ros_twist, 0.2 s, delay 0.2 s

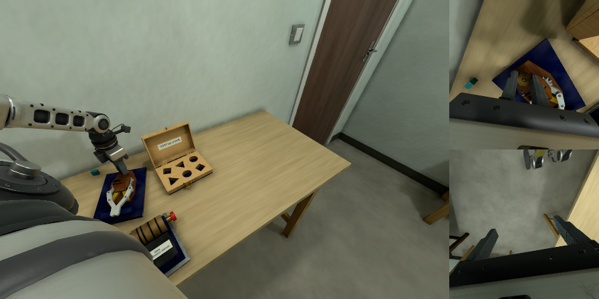R 302 -296 466, 0 0 -100, 0 100 0, 110. L 252 616 51, 0 0 -100, -2 -100 0, 25. Base. Head 34 42. Camera 109 47 542, 62 42 -66, 57 -82 0

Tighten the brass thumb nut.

right_twist: {linear: {x: 0.000, y: 0.000, z: 0.000}, angular: {x: 0.00, y: 0.00, z: 0.00}}
right_gripper: {position: 0.110}
left_twist: {linear: {x: 0.000, y: 0.000, z: 0.000}, angular: {x: -0.02, y: 0.04, z: -0.95}}
left_gripper: {position: 0.019}
cmd_vel: {linear: {x: 0.000, y: 0.000}, angular: {z: 0.00}}
head: {pan: 0.00, tilt: 0.00}
